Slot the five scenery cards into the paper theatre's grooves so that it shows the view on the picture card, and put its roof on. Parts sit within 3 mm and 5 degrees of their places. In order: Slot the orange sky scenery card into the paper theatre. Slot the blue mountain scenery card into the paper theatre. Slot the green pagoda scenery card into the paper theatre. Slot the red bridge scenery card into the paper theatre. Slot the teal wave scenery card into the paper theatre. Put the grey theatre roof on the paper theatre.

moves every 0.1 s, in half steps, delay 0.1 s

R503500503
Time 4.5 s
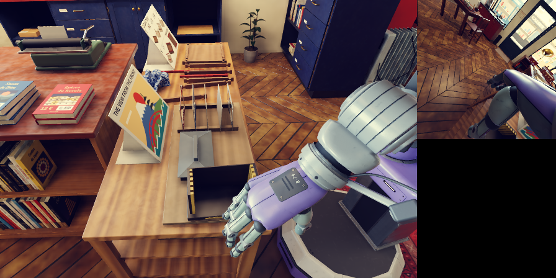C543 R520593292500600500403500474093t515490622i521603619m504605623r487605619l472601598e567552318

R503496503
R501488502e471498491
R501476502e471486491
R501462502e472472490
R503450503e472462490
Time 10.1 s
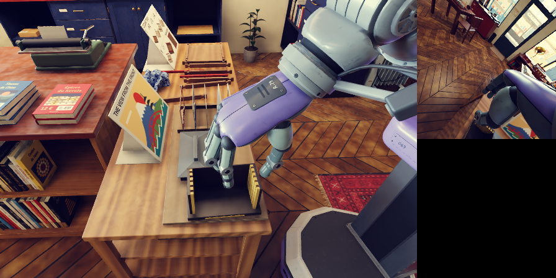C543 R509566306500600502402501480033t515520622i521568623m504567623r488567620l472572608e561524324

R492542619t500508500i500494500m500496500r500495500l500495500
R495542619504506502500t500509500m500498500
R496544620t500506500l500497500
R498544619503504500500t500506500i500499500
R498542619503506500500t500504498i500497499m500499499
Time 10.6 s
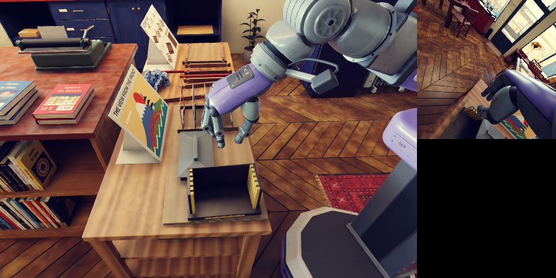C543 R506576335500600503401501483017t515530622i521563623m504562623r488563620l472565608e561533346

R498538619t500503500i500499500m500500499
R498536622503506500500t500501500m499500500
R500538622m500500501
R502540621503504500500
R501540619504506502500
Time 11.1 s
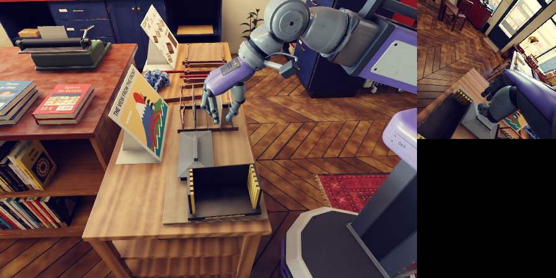C543 R505586363500600504401501487014t515533622i521562623m504562623r488562620l472565608e560541368

R498540619
R498540622503506500500
R500540622
R500538622503506500500
R501538619
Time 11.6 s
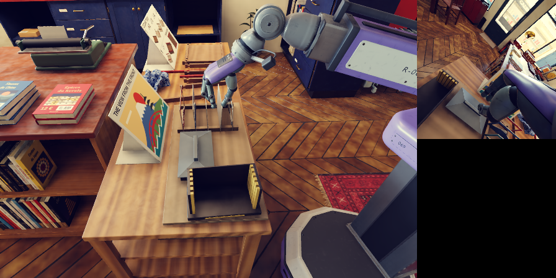C543 R504595392500600506400501491014t515533622i521562623m504562623r488562620l472565608e559549390

R501540616503506500500
R505542615
R509542614504506502500
R512542614
R514542616504506502500
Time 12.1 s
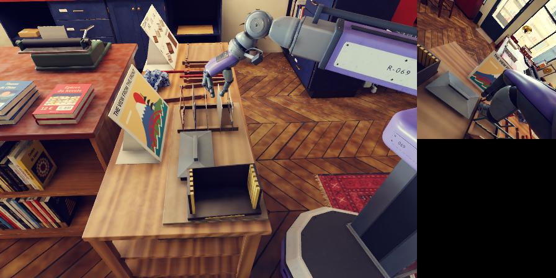C543 R505605420500600507400500495014t515533622i521562623m504562623r488562620l472565608e559557411

R514542616
R516540616503504500500
R517538613503504500500
R514538613503506500500
R511542610504506499500
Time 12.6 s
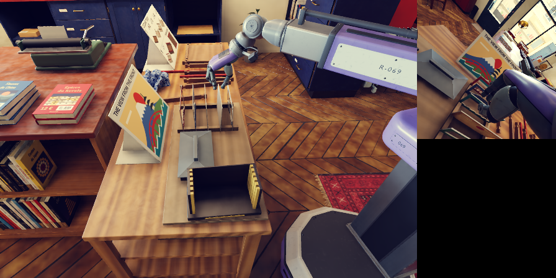C543 R507615448500600509400500499014t515533622i521562623m504562623r488562620l472565608e559565434

R510546600
R511550583503504500500
R510548557
R508546533
R505534514
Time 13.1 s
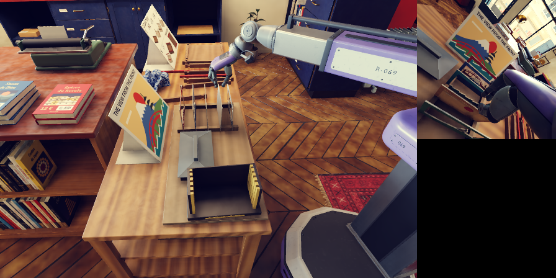C543 R509626466500600510400500501014t515533622i521562623m504562623r488562620l472565608e559574449

R504522505
R503512500
R502506499
hold
hold
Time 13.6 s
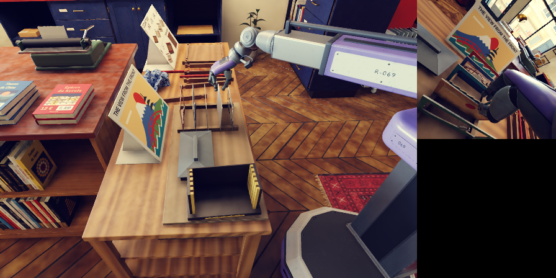C543 R509629466500599510400500501014t515533622i521562623m504562623r488562620l472565608e559577449

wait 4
R504502499
hold
hold
R503500500
hold
R503502500
R503504497
R505514493
R505526490
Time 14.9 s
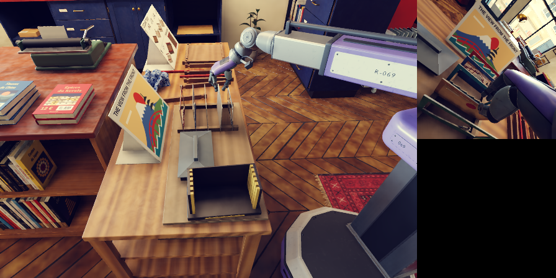C543 R509630466500599510400500501014t515533622i521562623m504562623r488562620l472565608e559578448

R506534492
R505534496
R504526499
R503518500
R503510500
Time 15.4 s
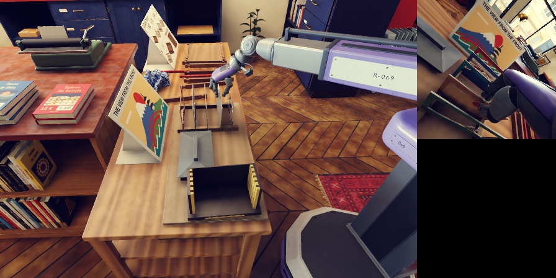C543 R510637465500599510400500501014t515533622i521562623m504562623r488562620l472565608e560583447

hold
hold
Rt500504500i500496500m500495500r500495500l500497500
Rt500505500i500495499m500494500r500494500l500495500
Rt500505500i500495499m500494500r500494500
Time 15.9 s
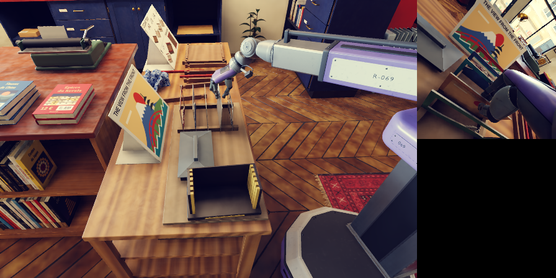C543 R510638465500599510400500501007t515536622i521559622m504558623r488559620l472562608e560584447

Rt500505500i500495499m500494500r500494499l500495500
Rt500504500i500495499m500495500r500495500l500495500
Rt500501499i500499500m500498499r500495500l500495499
Rt500506497i500499499m500498498r500499499l500494499
Rt501511495i499497499m500497498r500497499
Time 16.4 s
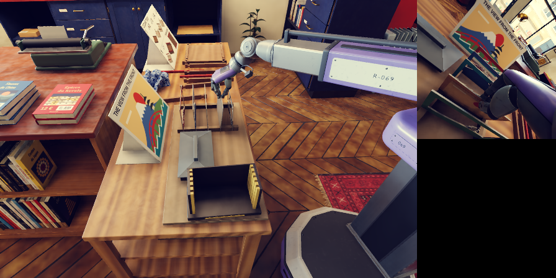C543 R510638465500599510400500501001t515538622i521554621m504554623r487554620l472554607e560584447

Rt501513494i499496498
Rt501512495i500496499
Rt501511496r501496498
Rr501495498
hold
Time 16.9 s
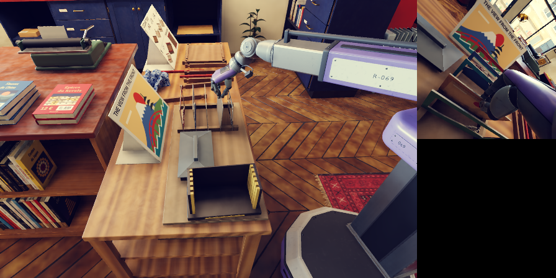C543 R510638465500599510400500501000t515539622i521552620m504554623r488554620l472552607e560584448

Rr501497499
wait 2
R502496499t501509496i499498499
R502488499t501508497i499499500
R500474500t501507498m500498499
R500460500i500499500
R501444502t501506498
R504428502
